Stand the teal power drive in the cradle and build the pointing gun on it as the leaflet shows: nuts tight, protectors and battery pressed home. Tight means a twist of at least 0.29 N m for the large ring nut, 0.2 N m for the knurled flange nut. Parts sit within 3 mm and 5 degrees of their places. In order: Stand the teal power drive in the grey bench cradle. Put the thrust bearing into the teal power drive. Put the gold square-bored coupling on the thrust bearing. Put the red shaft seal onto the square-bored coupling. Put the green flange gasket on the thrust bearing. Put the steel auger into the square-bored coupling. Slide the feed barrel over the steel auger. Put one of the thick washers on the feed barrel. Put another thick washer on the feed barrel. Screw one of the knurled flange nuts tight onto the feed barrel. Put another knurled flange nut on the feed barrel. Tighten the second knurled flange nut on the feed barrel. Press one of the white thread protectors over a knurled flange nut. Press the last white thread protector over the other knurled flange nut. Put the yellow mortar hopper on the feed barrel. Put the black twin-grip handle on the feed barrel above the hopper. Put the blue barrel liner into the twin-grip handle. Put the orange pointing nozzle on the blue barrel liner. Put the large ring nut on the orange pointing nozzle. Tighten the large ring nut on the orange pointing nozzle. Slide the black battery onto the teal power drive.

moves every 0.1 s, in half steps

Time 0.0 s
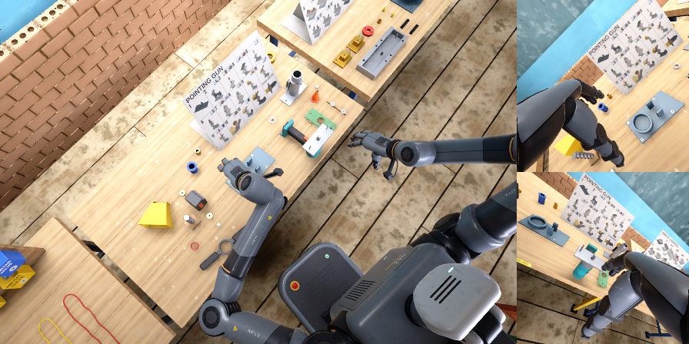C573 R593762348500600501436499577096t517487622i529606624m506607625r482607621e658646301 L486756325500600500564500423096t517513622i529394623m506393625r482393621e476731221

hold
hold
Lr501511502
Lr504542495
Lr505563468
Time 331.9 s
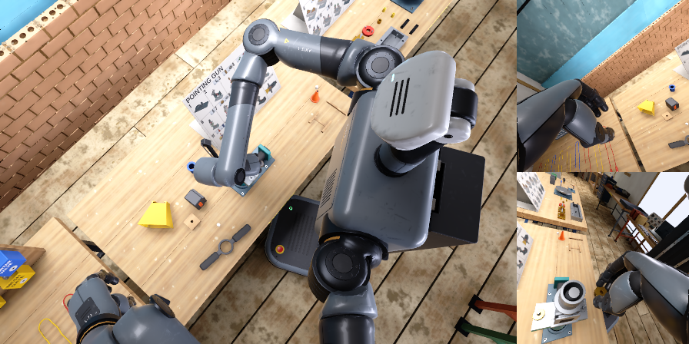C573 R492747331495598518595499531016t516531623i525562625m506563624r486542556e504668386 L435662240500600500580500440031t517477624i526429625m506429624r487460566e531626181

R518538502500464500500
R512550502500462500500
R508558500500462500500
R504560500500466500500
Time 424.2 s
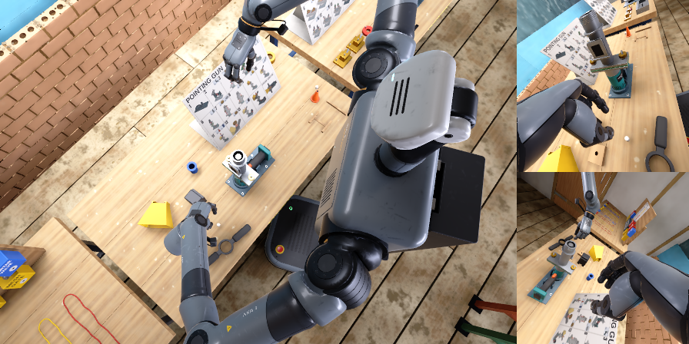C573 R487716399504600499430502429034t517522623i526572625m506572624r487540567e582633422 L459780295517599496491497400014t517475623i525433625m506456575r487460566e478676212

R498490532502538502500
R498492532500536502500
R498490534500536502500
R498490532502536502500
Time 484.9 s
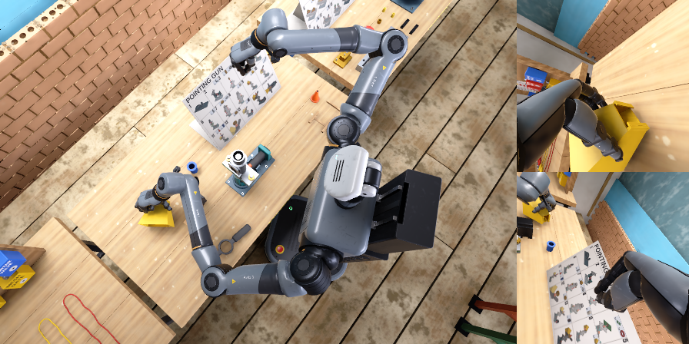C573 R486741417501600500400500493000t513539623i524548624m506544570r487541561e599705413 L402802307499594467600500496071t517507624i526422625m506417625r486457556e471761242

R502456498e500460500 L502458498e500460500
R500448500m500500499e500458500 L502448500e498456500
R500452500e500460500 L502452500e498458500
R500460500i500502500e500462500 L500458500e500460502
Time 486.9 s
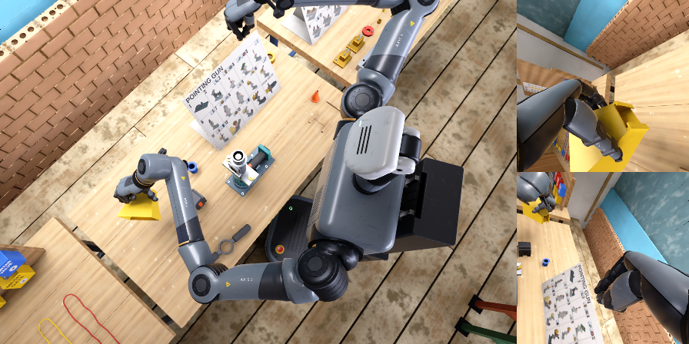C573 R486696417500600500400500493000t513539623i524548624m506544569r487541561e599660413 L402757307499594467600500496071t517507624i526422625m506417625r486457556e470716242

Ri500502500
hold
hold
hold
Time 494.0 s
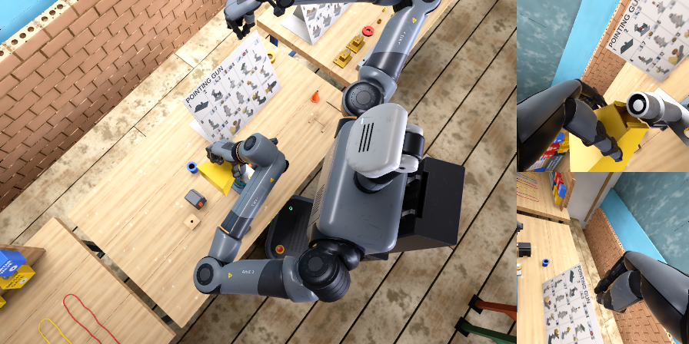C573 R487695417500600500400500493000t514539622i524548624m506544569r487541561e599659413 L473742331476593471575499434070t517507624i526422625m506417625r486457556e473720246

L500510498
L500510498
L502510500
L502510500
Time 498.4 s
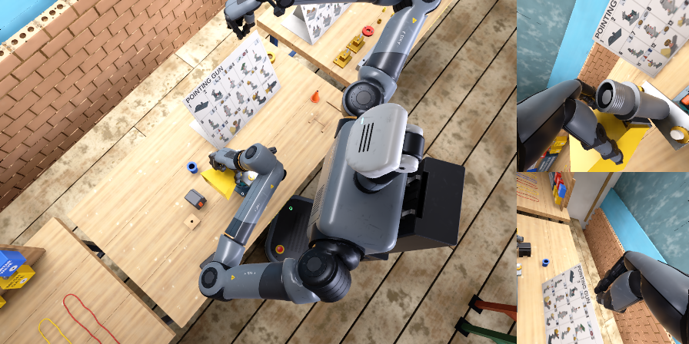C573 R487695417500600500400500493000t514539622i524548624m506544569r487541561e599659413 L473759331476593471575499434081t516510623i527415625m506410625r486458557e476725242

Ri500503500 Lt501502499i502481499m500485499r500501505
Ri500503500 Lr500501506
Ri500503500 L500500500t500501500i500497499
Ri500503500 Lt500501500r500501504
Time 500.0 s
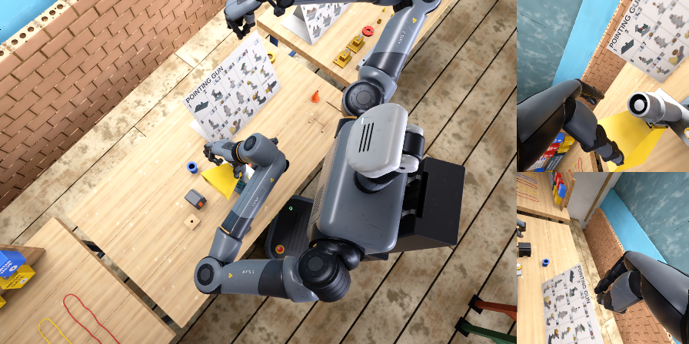C573 R487695417500600500400500493000t513539622i524548624m506544569r487541561e599659413 L473740331476593471575499434096t517511622i529395624m506395624r487460566e473720247

L500480500e494488506
hold
hold
hold
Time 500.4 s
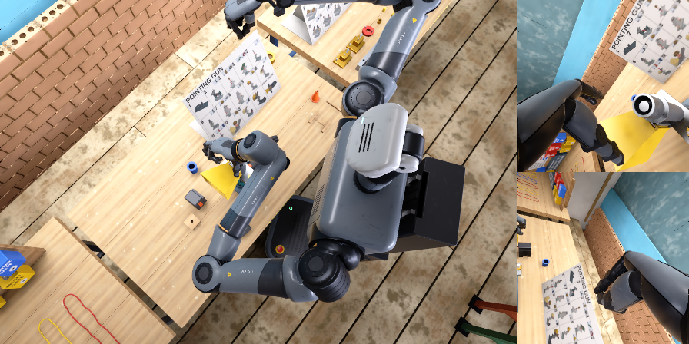C573 R487695417500600500400500493000t513539622i524548624m506544569r487541561e599659413 L473737331476593471575499434096t517511622i529395624m506395624r487460566e472719247

B495500500
B482500500
L504498498 B471500499
B469500498
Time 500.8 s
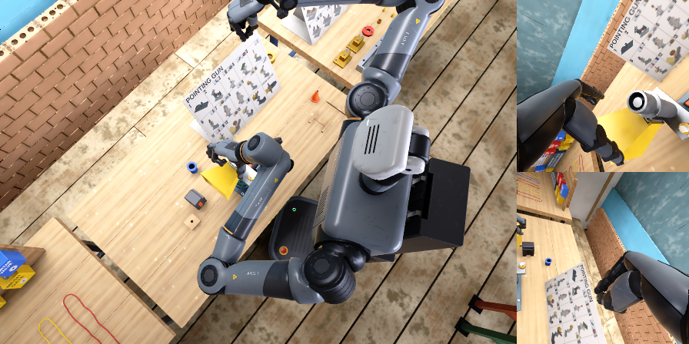C573 R491696415501600499400501492000t513539622i524548624m506544569r487541561e605659412 L478738329477593471575498434096t517511622i529395624m506395624r487460566e479719245

B478500497
hold
hold
hold
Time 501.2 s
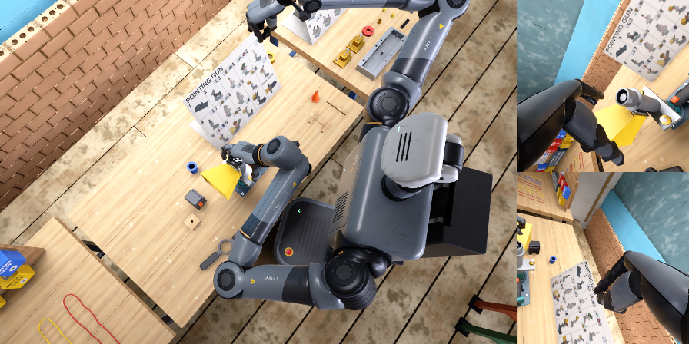C573 R500694414500600500400500493000t513539622i524548624m506544569r487541561e612659410 L486737328476593471575499434096t517511622i529395624m506395624r487460566e484719244

hold
hold
hold
hold
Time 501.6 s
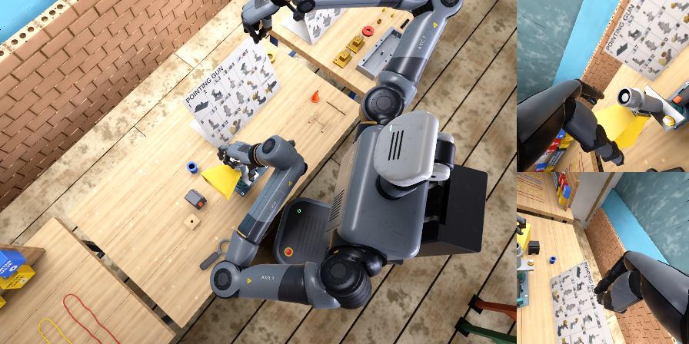C573 R499695413500600500400500493000t513539622i524548624m506544569r487541561e611659410 L485737327476593471575499434096t517511622i529395624m506395624r487460566e484719244

hold
hold
hold
L504482498t500490501i500505501m500506500
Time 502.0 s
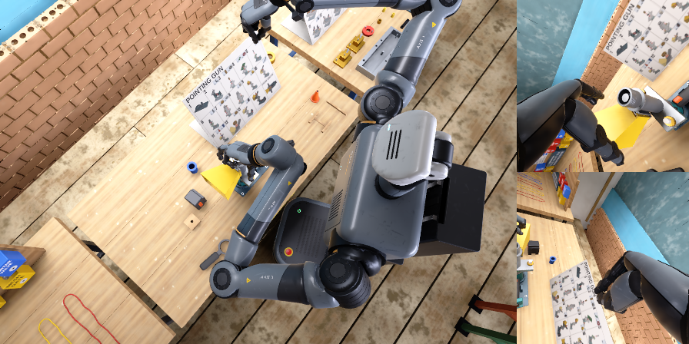C573 R498695414501600500400501493000t513539622i524548624m506544569r487541561e611659410 L484738328476593471575498434096t517511622i529395624m506395624r487460566e484719244

L504462498i499510500m500511500e486472506
L502440500t500492501i499506500m500506500e474440508
Ri500502500 L498420500i500504499m500505500e468414508
L492408500500502498500t500496500i500501500e472408504
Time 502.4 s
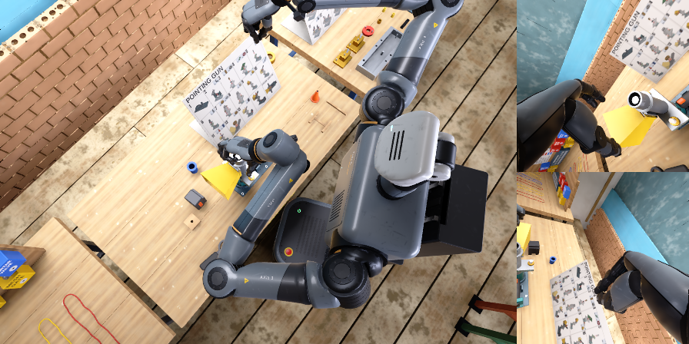C573 R498695413500600500400500493000t513539622i524548624m506544569r487541561e611659410 L485725327476593471575499434081t517501624i528404624m506404624r487460566e479707246

L488408496502502496500t500499500i500502500e480416494
L476428492506502494500e488438474
L460458488508502492500
L440496482512502488500
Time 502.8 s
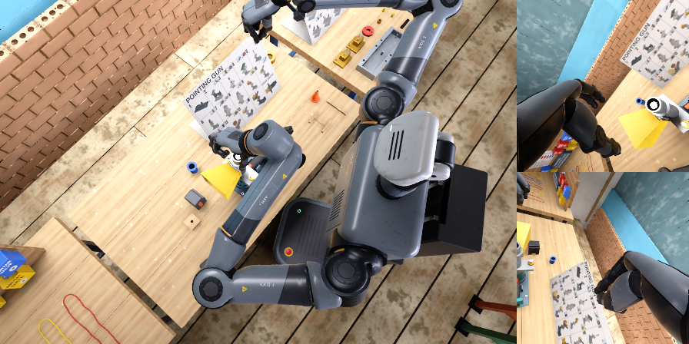C573 R499695414500600500400500493000t513539622i524548624m506544569r487541561e611659410 L480710326479594475574498432078t517500624i528406624m506406624r487460566e477694241

L426532478516502486500
L420556476518502486500
L422568474518504486500
L432574468516504488500
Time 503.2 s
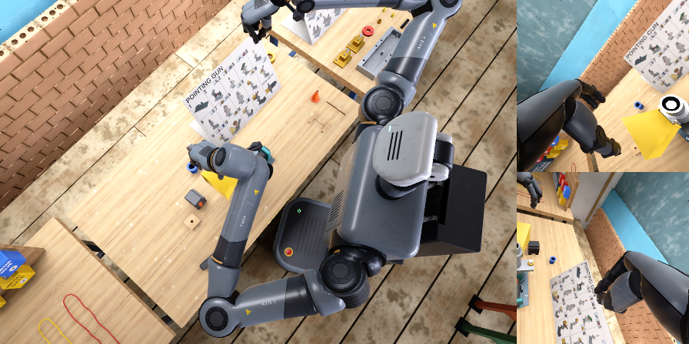C573 R498695413500600500400500493000t513539622i524548624m506544569r487541561e611659410 L463720322490599487572498431078t517500624i528406624m506406624r487460566e481703225

L442578460516502488500
L456580452514502490500
L470582442512502492500
L490580434508502492500
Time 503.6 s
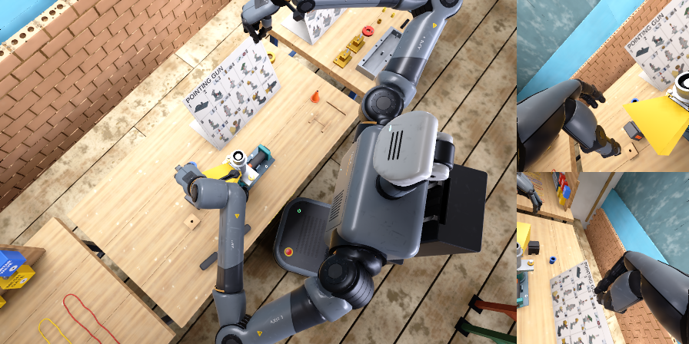C573 R498695414500600500400500493000t513539622i524548624m506544569r487541561e611659410 L454738312498600498571500429078t517500624i528406624m506406624r487460566e491712209

L506574428506504494500e558504424
L520568424
L530564422502502500500
L536562424500502500500
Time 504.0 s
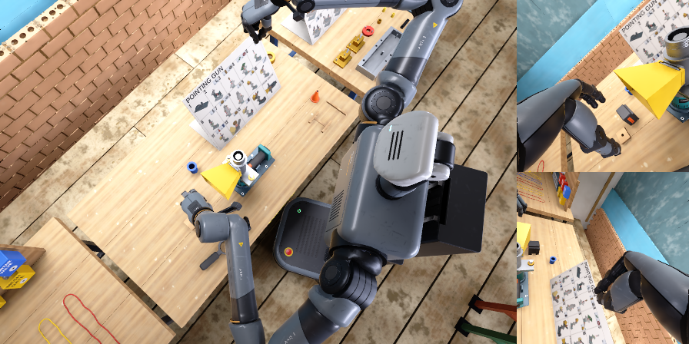C573 R498695413501600500400500493000t513539622i524548624m506544569r487541561e611659410 L457753296500600501569501428078t517500624i528406624m506406624r487460566e505711192

L538562424
L536566426500502500500
L532570430500504500500
L528578442
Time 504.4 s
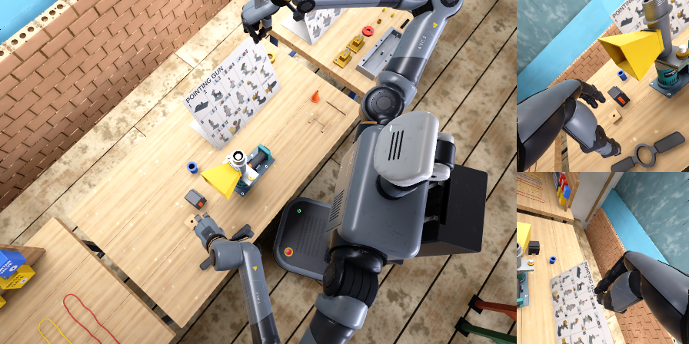C573 R498695413500600500400500493000t513539622i524548624m506544569r487541561e611659410 L465768280500600501568501426078t517500624i528406624m506406624r487460566e520706180

L522590452
L514598468500502498500
L508602484
L504602494
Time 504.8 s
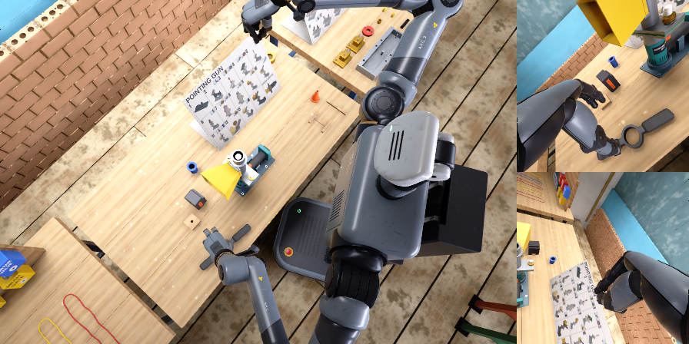C573 R498695413500600500400500493000t513539622i524548624m506544569r487541561e611659410 L468788272500600501567501426078t517500624i528406624m506406624r487460566e527713179

L502600498
Rt502503500 L502588500500502502500
L500570500
L500548500
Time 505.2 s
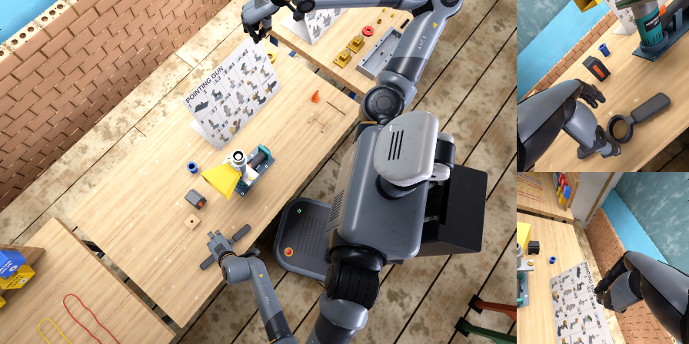C573 R498695413500600500400500493000t514539623i524548624m506544569r487541561e611659410 L468808272500600501566501425078t517500624i528406624m506406624r487460566e530725184

L500532500
Rt501503499i500503500 L500516500
Ri500503500
L500500500
Ri500502500
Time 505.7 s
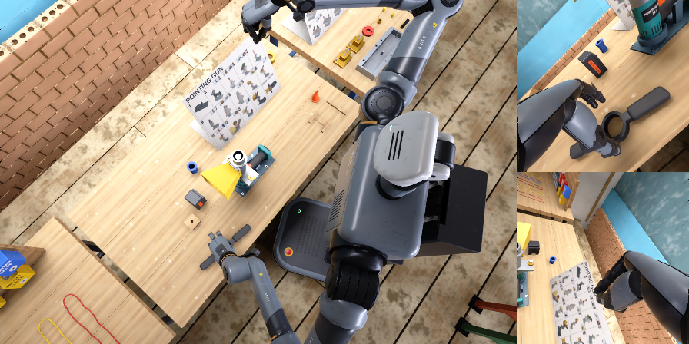C573 R498695413500600500400500493000t514539622i524548624m506544569r487541561e611659410 L468812272500600501566501425078t517500624i528406624m506406624r487460566e531728186

Ri500502500
hold
hold
hold
hold
hold
hold
Ri500503500
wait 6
L502510500
L502522500498500498500
L502532500
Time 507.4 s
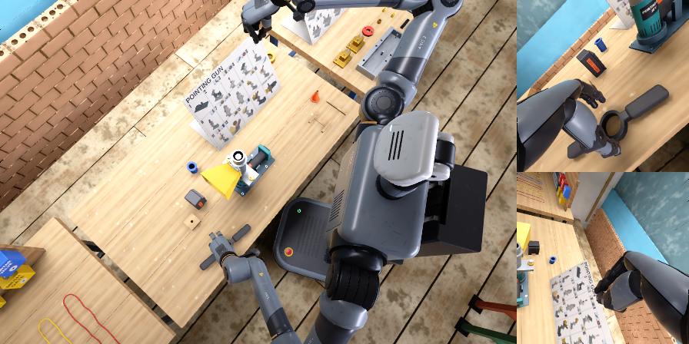C573 R498695413500600500400500493000t514539622i524548624m506544569r487541561e611659410 L469814272500600501566500425078t517500624i528406624m506406624r487460566e531729187

L500534498
L500530498
L500522500
L500512502
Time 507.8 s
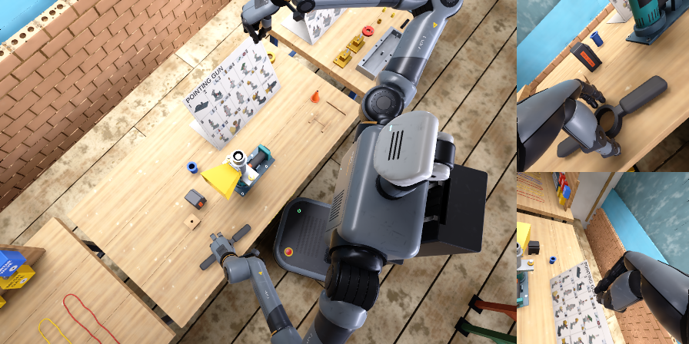C573 R498695413500600500400500493000t514539622i524548624m506544569r487541561e611659410 L469821272501600500566500425078t517500624i528406624m506406624r487460566e531733189

hold
Ri500503500
Ri500503500 Lt500497500i500504500m500503500
Ri500503500 Lt500495500i499506500m500505500
Ri500503500 Li499506500m500505500
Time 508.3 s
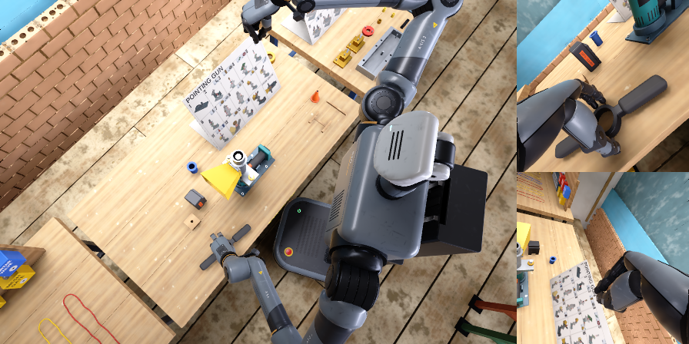C573 R498695413500600500400500493000t514539622i524548624m506544569r487541561e611659410 L469821272501600500566500425072t517498624i528410624m506408624r487460566e532733189

Ri500503500 Lt500495500i499506500m500505500
Ri500503500 Lt500495500i499506500m500505500
Ri500503500 Lt500495500i499506500m500505500
Ri500503500 Lt500496500i499505500m500505500
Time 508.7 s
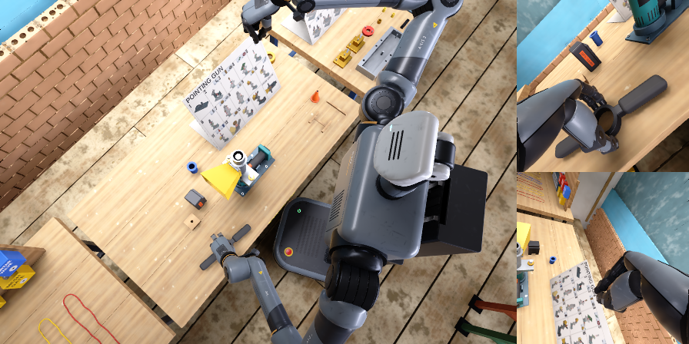C573 R498695413500600500400500493000t514539622i524548624m506544569r487541561e611659410 L469821272501600500566500425060t517492624i527417624m506415624r487460566e532733189

Ri500503500 Lt499496500i500505500m500505500
Ri500503500 Lt499496500i500499500m500505500
Ri500503500 Lt500501500i500499500m500505500
Ri500503500 Lt500496500i500503500m500501500
Ri500503500 Lt501485499i499508500m500506499r500500498
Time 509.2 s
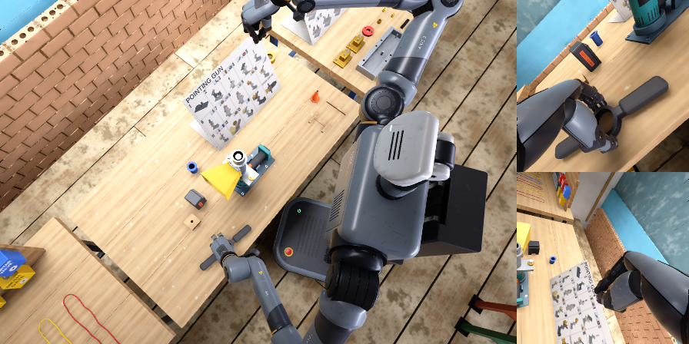C573 R498695413500600500400500493000t514539622i524548624m506544569r487541561e611659410 L469821272501600500566500425055t517491624i527419625m506420625r487460566e532733189

Ri500503500 Lt501474497i499512499m500510498r500500497
Ri500503500 Lt502473495i499513498m500512497
Ri500503500 Lt502472495i499515498m500514497r500500497
Ri500503500 Lr500500497
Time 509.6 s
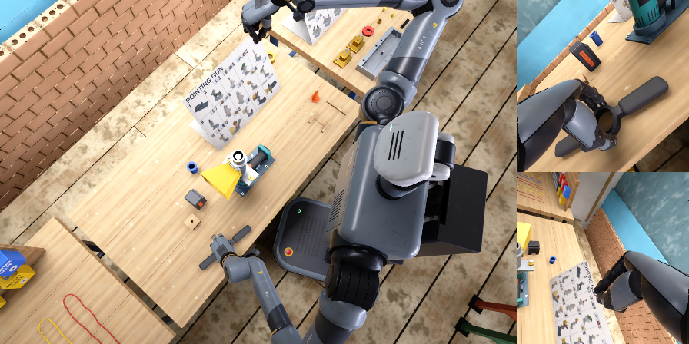C573 R498695413500600500400500493000t514539622i524548624m506544569r487541561e611659410 L469821272501600500566500425051t516488624i527420625m506420625r487460563e532733189

Ri500503500
Ri500503500 Lr500500497
Ri500503500
Ri500503500 L500498500
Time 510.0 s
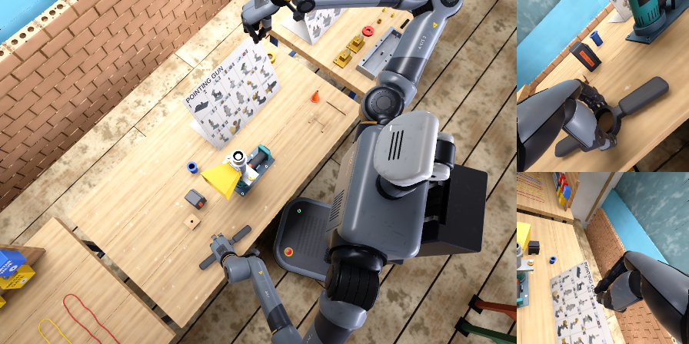C573 R498695413500600500400500493000t514539622i524548624m506544569r487541561e611659410 L469821272501600500566500425051t516488624i526421625m506420625r487460559e532733189

Ri500503500 L500484498t503473495r500499498
Ri500503500 L500466498
Ri500503500 L500440500500504500500
Ri500503500 L500418500500510500500r500499499e470434468
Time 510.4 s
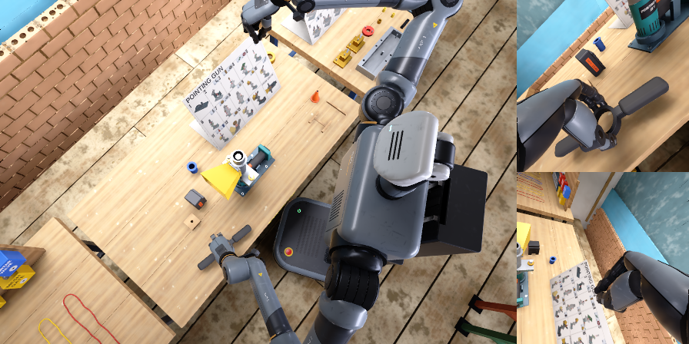C573 R498695413500600500400500493000t514539622i524548624m506544569r487541561e611659410 L469812272500600500565500424051t516488624i526421625m506420625r487459558e530729186

Ri500503500 L500402500500514500500
Ri500503500 L500396500500518500500
Ri500503500 L500394502500520500500
Ri500503500 L500394502500520498500
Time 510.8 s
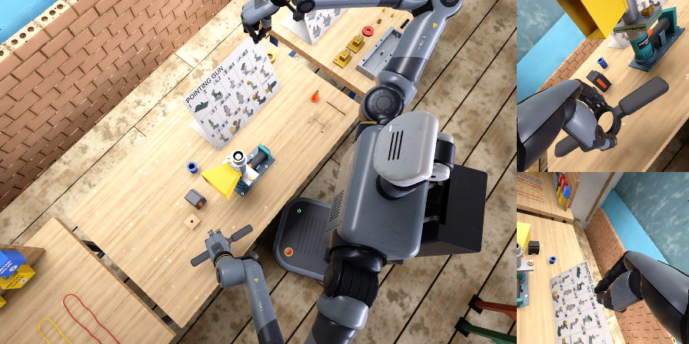C573 R498695413501600500400500493000t514539622i524548624m506544569r487541561e611659410 L469789272500600500554500416051t516488624i526421625m506420625r487458557e523709180

Ri500503500 L500394500500520498500
Ri500503500 L500394500500520500500
Ri500503500 L500394500500518500500
Ri500503500 L500392500500518498500
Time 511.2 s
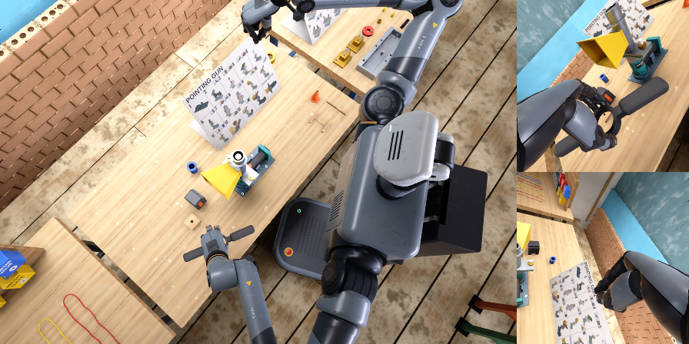C573 R498695413501600500400500493000t514539622i524548624m506544569r487541561e611659410 L469766272500600500541500409051t516488624i526421625m506420625r487458557e520686178

Ri500503500 L500394502500520498500
Ri500503500 L500394506500522500500
Ri500503500 L502398520500526500500
Ri500503500 L508406538500532498500
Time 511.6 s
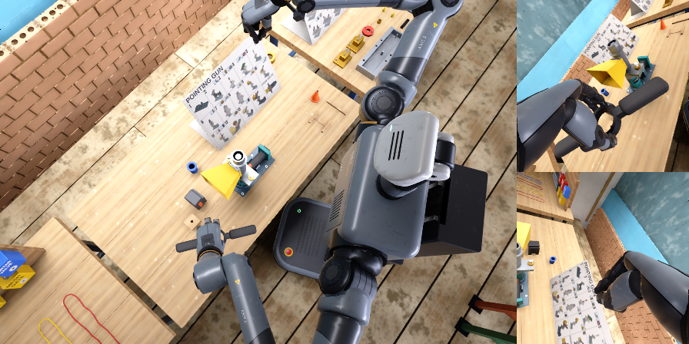C573 R499695413500600500400500493000t514539622i524548624m506544569r487541561e611659410 L470745275500600500524500403051t516488624i526421625m506420625r487458557e522671179

Ri500503500 L514426556502536498500
Ri500503500 L516448572502536498500
Ri500503500 L516470584500536500500
Ri500503500 L518488590500536500500e414570554
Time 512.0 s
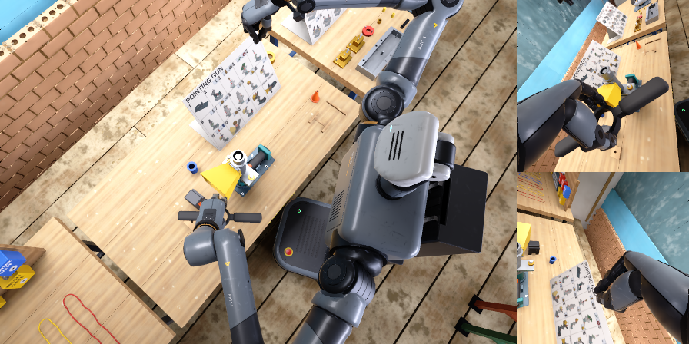C573 R498695413500600500400500493000t514539622i524548624m506544569r487541561e611659410 L474735291500600500496500400051t516488624i526421625m506420625r487458557e510682184

Ri500503500 L522498594500536500500
Ri500503500 L524500596500536500500
Ri500503500 L524500596500536500500
Ri500503500 L522500596502536500500
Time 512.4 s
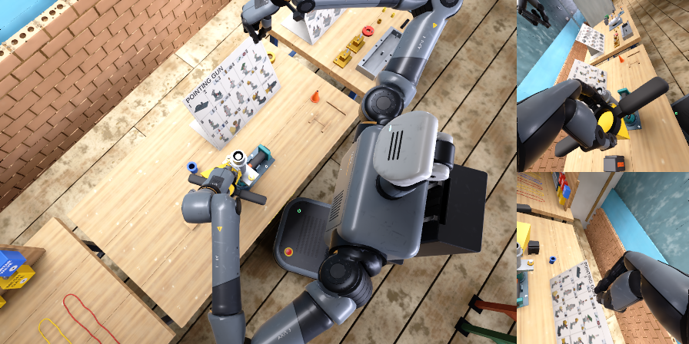C573 R498695413500600500400500493000t514539622i524548624m506544569r487541561e611659410 L478735312500600499469500405051t516488624i526421625m506420625r487458557e492694201

Ri500503500 L522502596502536500500t504473495r500499499
Ri500503500 L524502594500534500500
Ri500503500 L522502590500532500500e464510598
Ri500503500 L520504582502530502500e474504592
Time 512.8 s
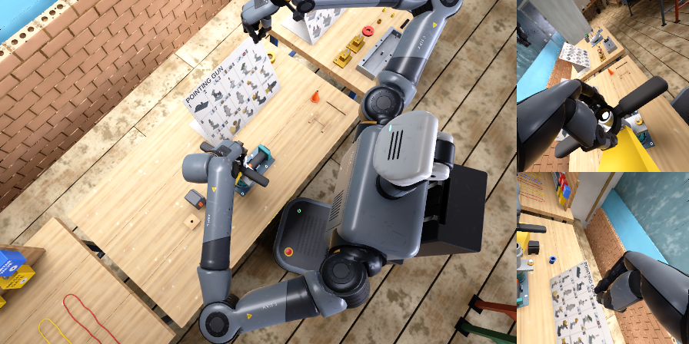C573 R498695414501600500400501493000t514539622i524548624m506544569r487541561e611659410 L483736332501600499445500416051t517488624i526421625m506420625r486457556e481700224

Ri500503500 L516514564502524502500e486510572
Ri500503500 L512524544502518500500e494514552
Ri500503500 L506528522
Rt500502499i500503500 L502524506
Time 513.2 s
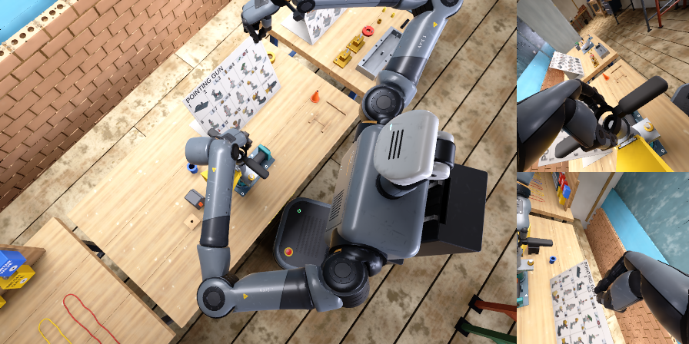C573 R498695414501600500400501493000t514539622i524548624m506544569r487541561e611659410 L485741341500600500436500423051t518488624i526421625m506420625r486457556e478702236

Ri500503500 L502514498
Ri500503500
Rt501502499i500503500
Ri500503500
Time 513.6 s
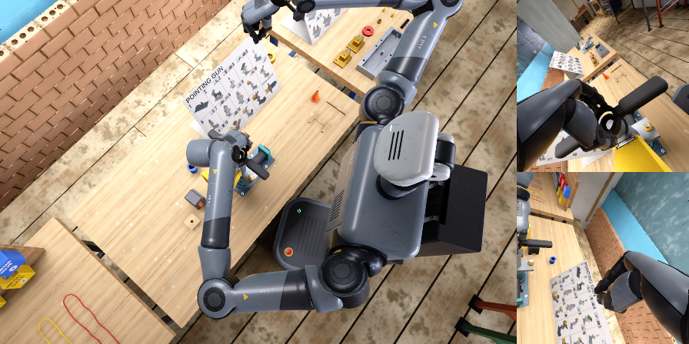C573 R498695413500600500400500493000t513539622i524548624m506544569r487541561e611659410 L485743340500600500437500423051t518488624i526421625m506420625r486457556e479703236

Ri500503500 L500500500500502500500
Ri500503500 L498504502
Ri500503500 L498506504498502500500
Ri500503500 L500508502
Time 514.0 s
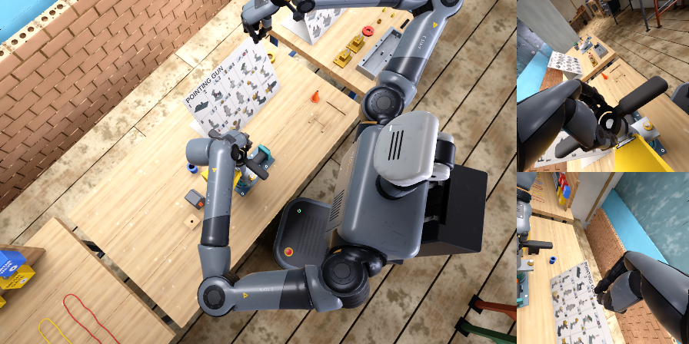C573 R498695413500600500400500493000t513539622i524548624m506544569r487541561e611659410 L485744341500600499435500424051t518488624i526421625m506420625r486457556e479703237

Rt501503500i500503500 L500508500500502500500
L500510500
Ri500502500 L500510500
Ri500502500 L500510500
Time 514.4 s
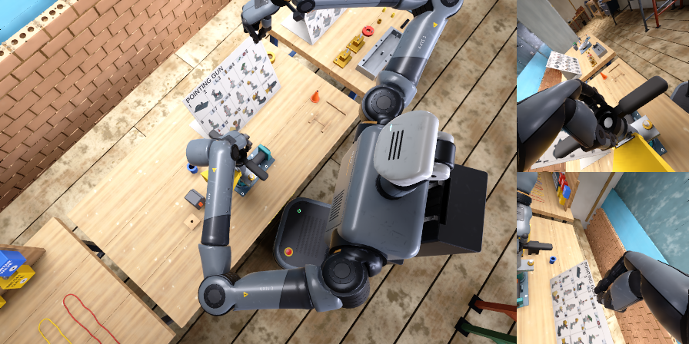C573 R498695413500600500400500493000t513539622i524548624m506544569r487541561e611659410 L485746341500600500435500424051t518488624i526421625m506420625r486457556e479704237

L500510498t501473495
Ri500503500 L502510498
Ri500503500 L502510500
Ri500503500 L500508500
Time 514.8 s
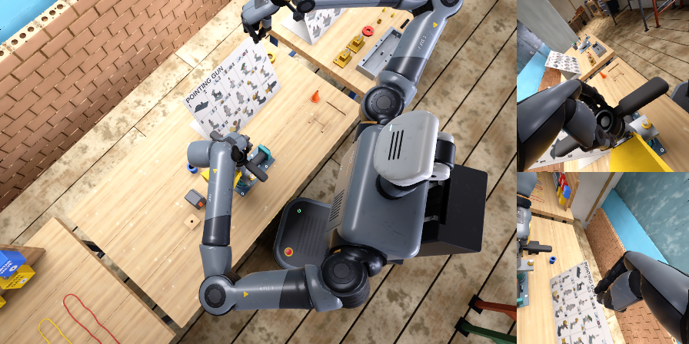C573 R498695414500600500400500493000t513539622i524548624m506544569r487541561e611659410 L485749341500600500435500424051t516488624i526421625m506420625r486457556e479705237

L500508500
L500510500
L500510500
L500510500
